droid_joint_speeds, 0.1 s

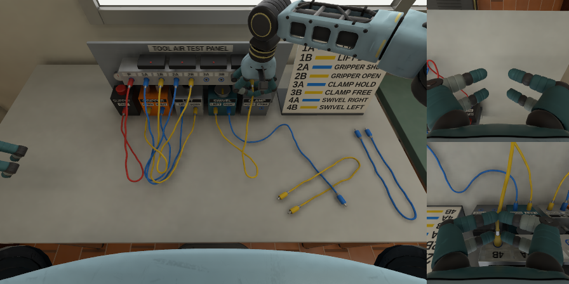R joints 95 25 -104 77 96 -78 -39, 550 -111 161, 3 0 -100, -1 100 0, 0, tips 19 -6 107, 19 7 108, -19 12 108, -19 -12 108. L joints 67 113 -73 127 94 -81 -75, 301 450 191, 0 0 -100, 0 100 0, 28, tips 19 22 109, 19 -22 109, -19 -22 109, -19 22 109. Torso joints 750. Base. Head 0 60. Camera 123 1 613, 50 0 -86, 0 -100 0

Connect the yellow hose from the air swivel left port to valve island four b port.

[0.16, 0.33, 0.03, 0.49, 0.03, -0.13, 0.84, 0.80, 0.000, -0.031, 0.009, 0.000, 0.057, 0.014, 0.000, 0.049, 0.017, 0.000, -0.042, 0.012, 0.00, -0.03, 0.01, -0.01, -0.01, -0.01, 0.02, 0.75, 0.000, 0.000, 0.000, 0.000, 0.000, 0.000, 0.000, 0.000, 0.000, 0.000, 0.000, 0.000, 0.000, -0.003, -0.001, 0.00, 0.00, 0.00]
